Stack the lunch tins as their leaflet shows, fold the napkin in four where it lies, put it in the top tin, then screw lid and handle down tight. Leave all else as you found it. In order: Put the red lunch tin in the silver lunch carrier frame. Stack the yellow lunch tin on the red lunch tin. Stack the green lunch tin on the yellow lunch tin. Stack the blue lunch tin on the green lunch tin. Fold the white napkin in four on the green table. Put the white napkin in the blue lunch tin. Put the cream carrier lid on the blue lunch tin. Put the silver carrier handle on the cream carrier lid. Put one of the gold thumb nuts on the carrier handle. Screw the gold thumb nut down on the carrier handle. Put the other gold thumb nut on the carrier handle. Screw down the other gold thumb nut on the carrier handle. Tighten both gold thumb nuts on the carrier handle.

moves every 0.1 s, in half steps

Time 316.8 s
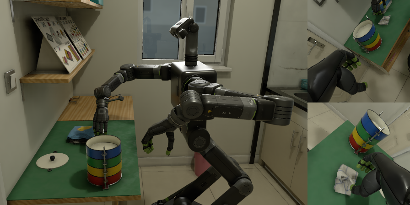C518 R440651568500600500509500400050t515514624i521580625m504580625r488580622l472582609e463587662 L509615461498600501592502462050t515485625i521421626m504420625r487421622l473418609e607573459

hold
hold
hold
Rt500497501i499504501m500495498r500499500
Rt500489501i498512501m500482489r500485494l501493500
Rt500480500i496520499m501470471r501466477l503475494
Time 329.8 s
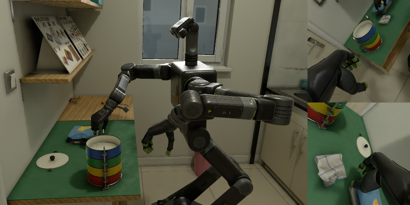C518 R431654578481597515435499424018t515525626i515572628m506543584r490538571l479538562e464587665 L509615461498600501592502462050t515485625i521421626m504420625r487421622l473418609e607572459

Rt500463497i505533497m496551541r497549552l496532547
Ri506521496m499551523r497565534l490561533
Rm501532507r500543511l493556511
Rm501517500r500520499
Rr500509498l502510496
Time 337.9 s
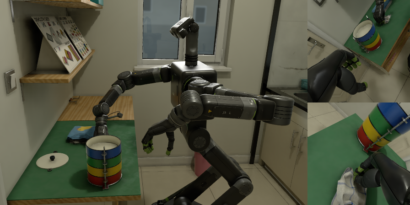C518 R441672560500600499517499401000t515540625i522551626m503550626r488547622l472549609e461597650 L509615461498600501592502462050t515485625i521421626m504420625r487421622l473418609e607572459

R500500504m501490495
R500496502
R500492502i498480491
R498486502i498480491
R498482504
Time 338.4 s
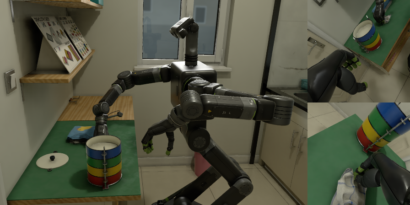C518 R441671560500600500517500401000t514542624i521552626m502549626r488547622l472549609e461596651 L509615461498600501592502462050t515485625i521421626m504420625r487421622l473418609e607572459

R498480504
R497480506t504532484
R497480508
R499480508
R500484504
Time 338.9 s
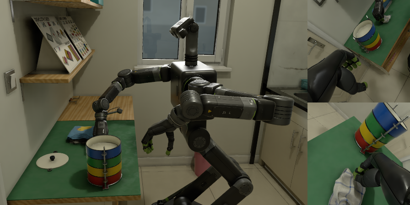C518 R440666561500600499517499401000t515543624i522552626m502549626r488547622l472549609e461594653 L509615461498600501592502462050t515485625i521421626m504420625r487421622l473418609e607572459

R500490502
hold
R500500502
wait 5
R500498504
R498494504
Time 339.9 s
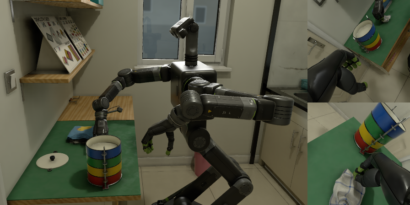C518 R441665561500600499517499401000t515543624i522552626m502549626r488547622l472549609e461593653 L509615461498600501592502462050t515485625i521421626m504420625r487421622l473418609e607572459

R497490506
R499486508
R501484510
R499480512
R499480512
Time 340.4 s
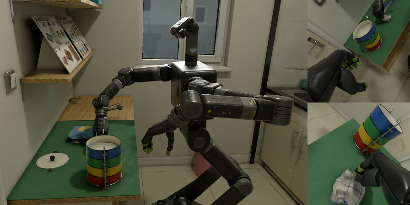C518 R440662563500600499517499401000t515543624i522552626m502549626r488547622l472549609e461592655 L509615461498600501592502462050t515485625i521421626m504420625r487421622l473418609e607572459

R499480512
R499482510e501484508
R499482512
R499484512
R498484514
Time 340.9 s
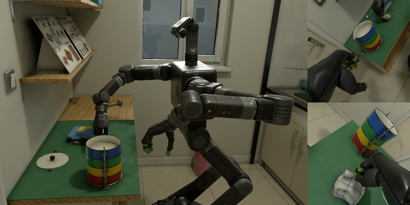C518 R440657566500600499517499401000t515543624i522552626m502549626r488547622l472549609e462588658 L509615461498600501592502462050t515485625i521421626m504420625r487421622l473418609e607572459

R496484514
R496484514
R497484512
R497484510
R497488508
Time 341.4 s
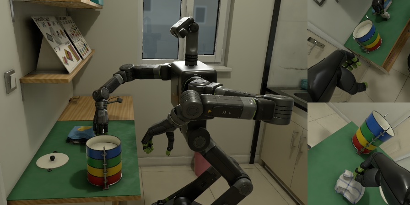C518 R440653568500600499517499401000t515543624i522552626m502549626r488547622l472549609e462587661 L509615461498600501592502462050t515485625i521421626m504420625r487421622l473418609e607572459

hold
R500498504
hold
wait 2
R500494502
R502486502500502500500
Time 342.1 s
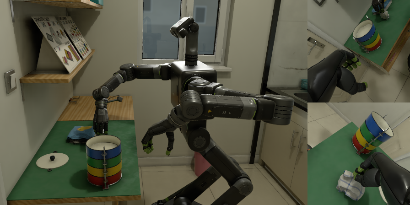C518 R440652569500600499517499401000t515543624i522552626m502549626r488547622l472549609e463586661 L509615461498600501592502462050t515485625i521421626m504420625r487421622l473418609e607572459

R504474500500504500500
R506468501500506500500
R510460499500508500500e501470508
R514456498500510500500
R515456494500512500500
